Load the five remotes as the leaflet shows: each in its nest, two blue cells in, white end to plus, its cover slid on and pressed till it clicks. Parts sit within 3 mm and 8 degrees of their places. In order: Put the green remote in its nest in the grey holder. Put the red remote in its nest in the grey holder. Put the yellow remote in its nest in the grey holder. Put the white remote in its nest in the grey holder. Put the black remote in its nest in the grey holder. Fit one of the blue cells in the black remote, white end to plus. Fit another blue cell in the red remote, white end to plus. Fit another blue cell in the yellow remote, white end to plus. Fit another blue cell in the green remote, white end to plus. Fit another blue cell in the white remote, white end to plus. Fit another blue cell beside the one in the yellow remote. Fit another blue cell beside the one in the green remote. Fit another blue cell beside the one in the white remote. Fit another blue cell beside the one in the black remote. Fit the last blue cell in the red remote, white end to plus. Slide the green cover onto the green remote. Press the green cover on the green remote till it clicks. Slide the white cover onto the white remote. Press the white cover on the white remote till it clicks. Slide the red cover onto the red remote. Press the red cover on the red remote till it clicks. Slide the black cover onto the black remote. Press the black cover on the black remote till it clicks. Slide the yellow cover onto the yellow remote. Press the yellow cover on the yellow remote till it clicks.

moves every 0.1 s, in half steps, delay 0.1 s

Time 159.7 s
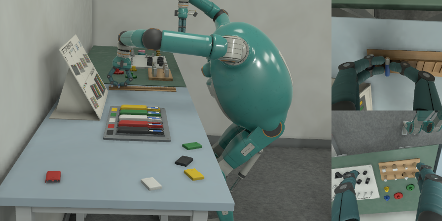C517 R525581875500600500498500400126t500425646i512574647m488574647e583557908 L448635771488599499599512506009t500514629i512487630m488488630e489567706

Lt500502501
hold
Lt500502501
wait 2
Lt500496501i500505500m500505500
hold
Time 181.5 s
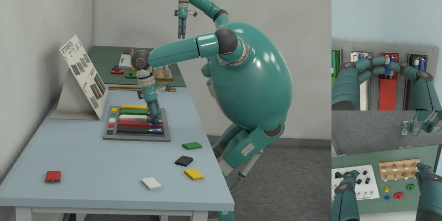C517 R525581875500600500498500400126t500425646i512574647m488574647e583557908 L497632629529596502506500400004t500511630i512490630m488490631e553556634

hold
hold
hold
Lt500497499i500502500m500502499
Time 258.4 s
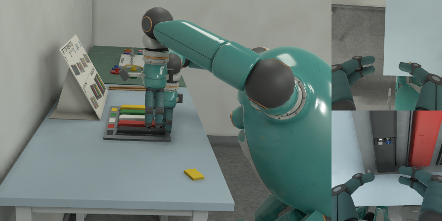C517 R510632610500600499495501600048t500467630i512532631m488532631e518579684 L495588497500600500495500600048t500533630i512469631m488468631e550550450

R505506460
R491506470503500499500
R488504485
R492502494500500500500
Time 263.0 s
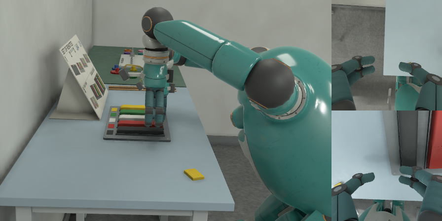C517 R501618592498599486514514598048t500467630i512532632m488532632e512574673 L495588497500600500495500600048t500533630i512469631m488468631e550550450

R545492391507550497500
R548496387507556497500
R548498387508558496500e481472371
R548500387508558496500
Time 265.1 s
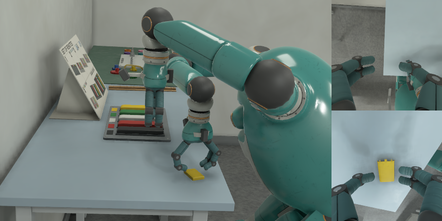C517 R526635534500600500591500542047t500467630i512531631m488532631e512575608 L495588497500600500495500600048t500533630i512469631m488468631e550550450

R501514498
R500504500
hold
hold
Rt500504500i500495500m500495500
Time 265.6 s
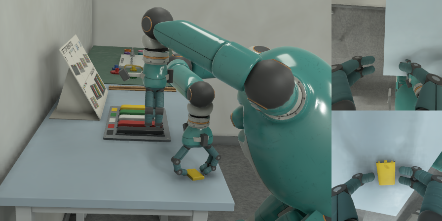C517 R526637534500600500591500542047t500467630i512531631m488532631e513576607 L495588497500600500495500600048t500533630i512469631m488468631e550550450

hold
Ri500495500m500495500
Rt500506500i500495500m500495500
Ri500495500m500495500
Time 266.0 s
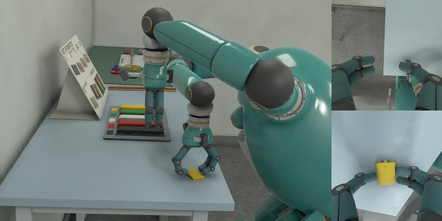C517 R526637534500600500591500542037t500472630i512526631m488526631e513576607 L495588497500600500495500600048t500533630i512469631m488468631e550550450

Ri500495500m500495500
Rt500502500i500495500m500495500
Rt500499499i500499499m500499499
Rt500501498i500498498m500498498
Rt500503498i500498498
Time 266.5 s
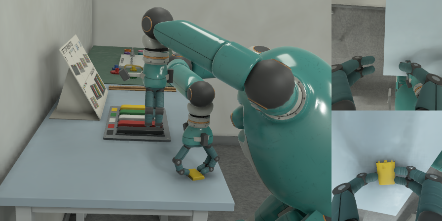C517 R526637534500600500591500542032t500474630i512522631m488522631e513576607 L495588497500600500495500600048t500533630i512469631m488468631e550550450

hold
Rt500505499i500496500m500497500
hold
Ri500496499m500496499
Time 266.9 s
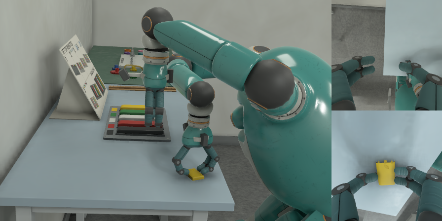C517 R526637534500600500591500542031t500474629i512523631m488523631e513576607 L495588497500600500495500600048t500533630i512469631m488468631e550550450

hold
R500490500
R500470500
R496442507500496500500
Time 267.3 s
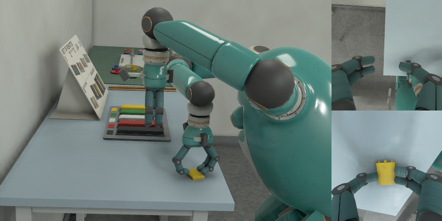C517 R526635534500600500591500542031t500474630i512522631m488522631e512574608 L495588497500600500495500600048t500533630i512469631m488468631e550550450

R491414523499488502500
R485414555499482502500
R480444593500478500500
R475476618500476500500
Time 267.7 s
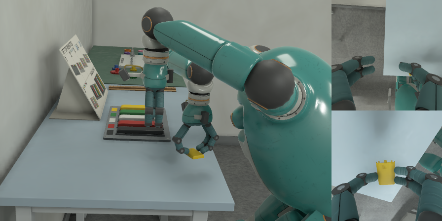C517 R524620540499600499587501549031t500474630i512522631m488522631e510567613 L495588497500600500495500600048t500533630i512469631m488468631e550550450

R475494626499474502500
R475500626501472503500
R474500627502472501500
R472500626500470500500
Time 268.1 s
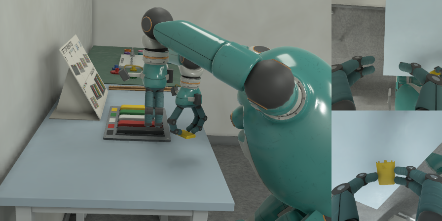C517 R518617569497600498574503567031t500474630i512522631m488522631e506567647 L495588497500600500495500600048t500533630i512469631m488468631e550550450

R472502626500470500500
R473502625499468502500
R473502625499468502500
R474502627499468502500
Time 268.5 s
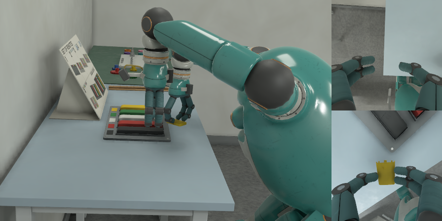C517 R512617597497600496557505582031t500474630i512522631m488522631e514571677 L495588497500600500495500600048t500533630i512469631m488468631e550550450

R474502627499468502500
R475502626500468500500
R475502626500468500500
R474500623499470502500
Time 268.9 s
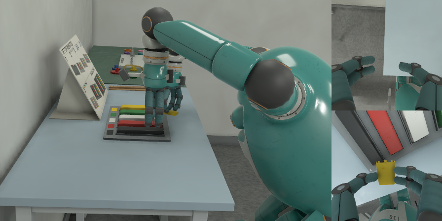C517 R507617625498600494536507593031t500474630i512522631m488522631e533571701 L495588497500600500495500600048t500533630i512469631m488468631e550550450

R474500623499470502500e595482570
R473502625499470502500e591476555
R472502623499472502500e583474542
R473502625499474502500e571482531
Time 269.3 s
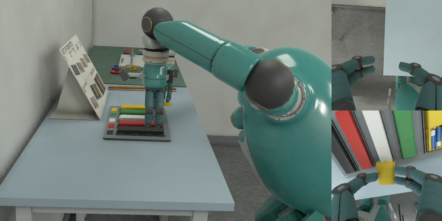C517 R501618652498600491514509599031t500474630i512522631m488522631e553567714 L495588497500600500495500600048t500533630i512469631m488468631e550550450

R476506621500478500500e556488521
R479520602500480500500e543490515
R484544569500484500500
R490550539502490501500
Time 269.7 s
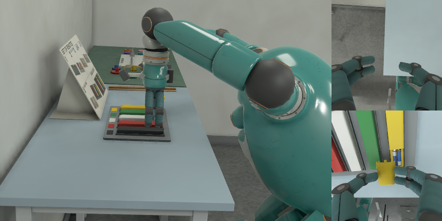C517 R496621675500599490499510599031t500474630i512522631m488522631e562565717 L495588497500600500495500600048t500533630i512469631m488468631e550550450

R496542517
R499526504
hold
hold
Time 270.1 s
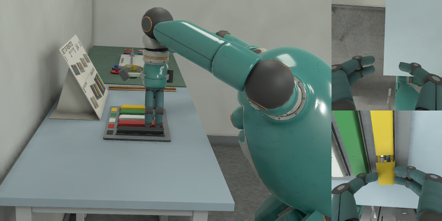C517 R495629679500600491496509599031t500474630i512522631m488522631e563567717 L495588497500600500495500600048t500533630i512469631m488468631e550550450

hold
R498506499499498502500
R499512502
R499512502499498502500
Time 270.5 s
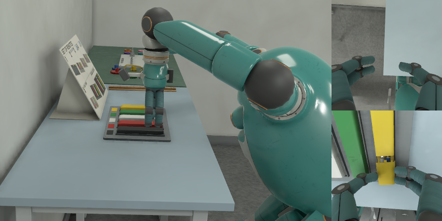C517 R495630679499599490495510599031t500474630i512522631m488522631e563567718 L495588497500600500495500600048t500533630i512469631m488468631e549550450

R500508500
hold
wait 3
R499502497
hold
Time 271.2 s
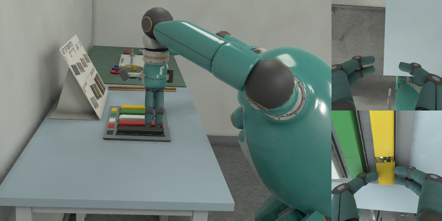C517 R495631679499599490494510599031t500474630i512522631m488522631e563567718 L495588497500600500495500600048t500533630i512469631m488468631e549550450

R501502496
R499502497504500501500
R499502497509500501500
R499502497510500500500
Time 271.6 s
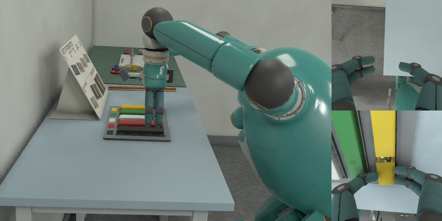C517 R495632678498600491494509599031t500474630i512522631m488522631e562568718 L495588497500600500495500600048t500533630i512469631m488468631e549550450

R500502500510500500500
R500502500
R500500500502500501500
hold
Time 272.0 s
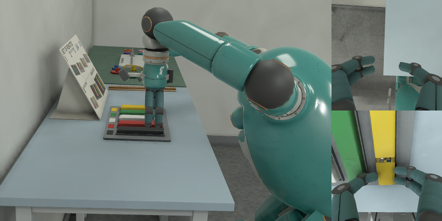C517 R495632678498600497494502600031t500474630i512522631m488522631e561568717 L495588497500600500495500600048t500533630i512469631m488468631e549550450

R500500500
Rt500503498m500497499
Rt500501500i500499500m500499500
Rt500499500i500501500m500501500
Rt500498500i500503500m500503500
Rt500496500i500504500m500504500
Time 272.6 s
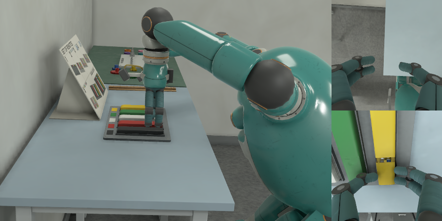C517 R495632678498600497494502600033t500473630i512523631m488523631e561568717 L495588497500600500495500600048t500533630i512469631m488468631e549550450

Rt500493500i500509500m500508500
Rt500495500i500507500
hold
hold
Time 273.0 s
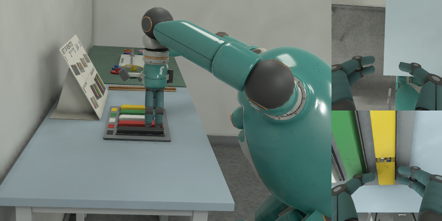C517 R495632678498600497494502600047t500467630i512531631m488531631e561568717 L495588497500600500495500600048t500533630i512469631m488468631e549550450

hold
R518502498
R537502499501500498500
R552500502
R554500498501500498500
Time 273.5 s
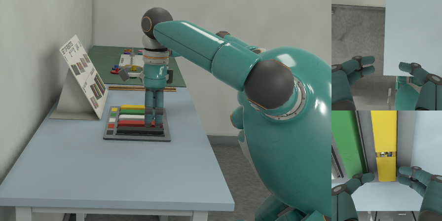C517 R500632678498600498494502600047t500467630i512531631m488531631e566566718 L495588497500600500495500600048t500533630i512469631m488468631e549550450

R544504482504500498500
R528508463
R508508464501500498500
R492506476
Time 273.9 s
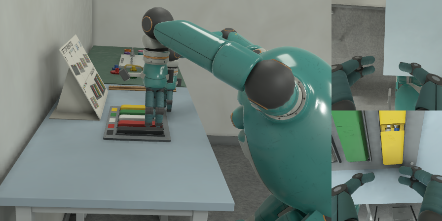C517 R509633673499600500494500600047t500467630i512532631m488531631e567565719 L495588497500600500495500600048t500533630i512469631m488468631e549550450

R487502487
R491500496
R494500498
R494500501
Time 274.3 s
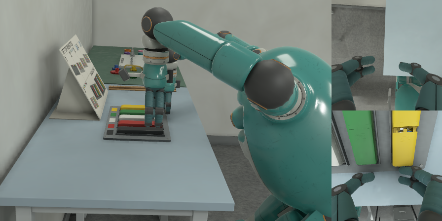C517 R506634671500600500494500600047t500467630i512532631m488531631e564567718 L495588497500600500495500600048t500533630i512469631m488468631e549550450

R496500507
R498500511
R499500512
R498500511
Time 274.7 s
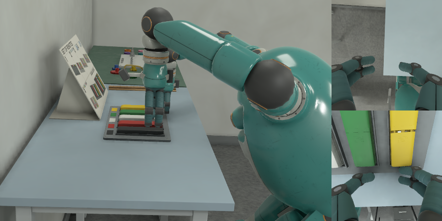C517 R506634672500600500494500600047t500467630i512532631m488531631e565567718 L495588497500600500495500600048t500533630i512469631m488468631e549550450

R496500502
R498500492
R498500484
R500500483
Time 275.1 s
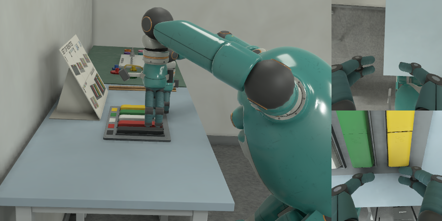C517 R505634672500600500494500600047t500467630i512532631m488531631e563568718 L495588497500600500495500600048t500533630i512469631m488468631e549550450

R498500484
R499500487
R498500496
R497500505
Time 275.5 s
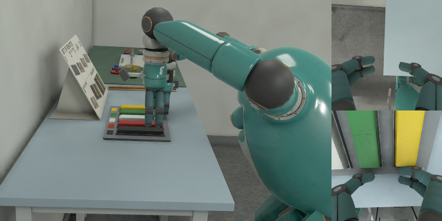C517 R505634669500600500494500600047t500467630i512532631m488531631e562569717 L495588497500600500495500600048t500533630i512469631m488468631e549550450

R498500506
hold
Ri500500499
hold
hold
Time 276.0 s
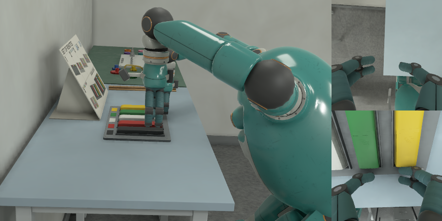C517 R505634670500600500494500600047t500467630i512531630m488531631e562568718 L495588497500600500495500600048t500533630i512469631m488468631e549550450

R504498505
R507494507
R507484504496500499500
R499478502491500499500
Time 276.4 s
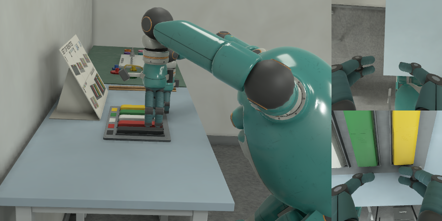C517 R506632671500600499494501600047t500467630i512531630m488531631e564567718 L495588497500600500495500600048t500533630i512469631m488468631e549550450

R478478500487500498500
R460484499484500499500
R451492498482500498500
R451500498484500499500e473514494
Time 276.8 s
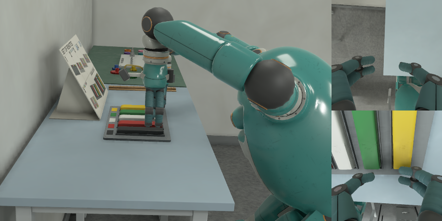C517 R499629670501599487495513599047t500467630i512531630m488531631e561568717 L495588497500600500495500600048t500533630i512469631m488468631e549550450

R465506498490500500500
R481512499
R491514499
R497514498
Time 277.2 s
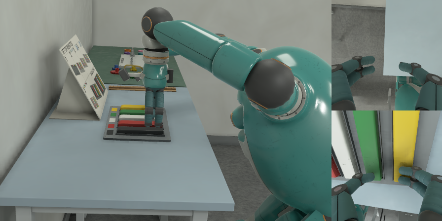C517 R493630670501599483495517598047t500467630i512531630m488531630e558570716 L495588497500600500495500600048t500533630i512469631m488468631e550550450

R498514499i500500501
R500516500i500501501
Ri500501502m500502502
Ri500502502
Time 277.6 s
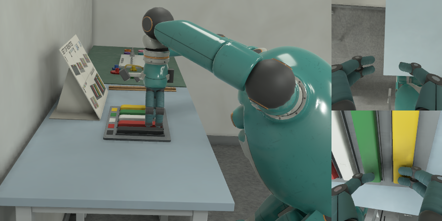C517 R493631670501599484495516599046t500467630i512530629m488530629e558571716 L495588497500600500495500600048t500533630i512469631m488468631e550550450

R499514497i500502503m500503503
Ri500503503m500504503
R499512497
R501498498i500503504
R501478498i500503504m500504504
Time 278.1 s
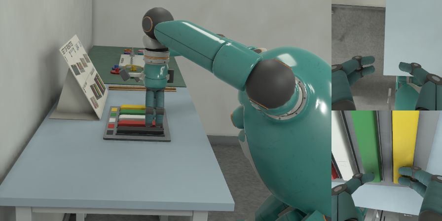C517 R493631670501599484495516599046t500467630i512531630m488530630e558571716 L495588497500600500495500600048t500533630i512469631m488468631e550550450

R502442501503500499500m500503502
R502412501510500500500i500500499m500499499
R503400499516500501500i500498498
R498404499516500501500
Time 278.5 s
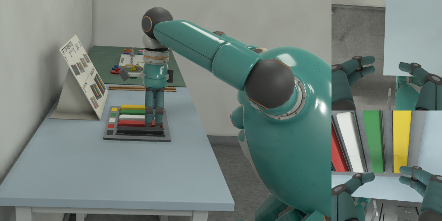C517 R494614670500600490495510599048t500467630i512532632m488532631e556566715 L495588497500600500495500600048t500533630i512469631m488468631e550550450

R498416499514500500500i500499499
R501434498513500499500
R501454498
R498472499504500501500
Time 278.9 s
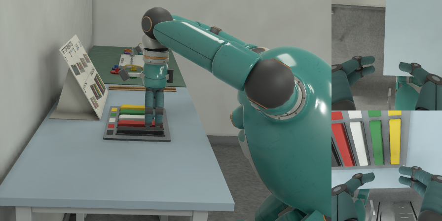C517 R494599670500600499495501600048t500467630i512531631m488532631e552562712 L495588497500600500495500600048t500533630i512469631m488468631e550550450

R498488499e499488497
Re503490499
hold
hold
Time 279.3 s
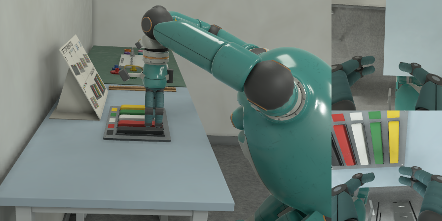C517 R493597670500600500495500600048t500467630i512531631m488532631e551560712 L495588497500600500495500600048t500533630i512469631m488468631e549550450

hold
hold
hold
hold
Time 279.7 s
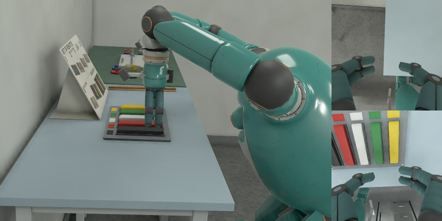C517 R493597670500600500495500600048t500467630i512531631m488532631e551561712 L495588497500600500495500600048t500533630i512469631m488468631e549550450

hold
hold
hold
hold
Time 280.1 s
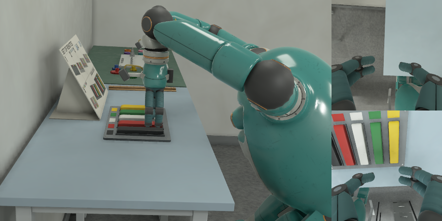C517 R493597670500600500495500600048t500467630i512531631m488532631e551561712 L495588497500600500495500600048t500533630i512469631m488468631e549550450

done
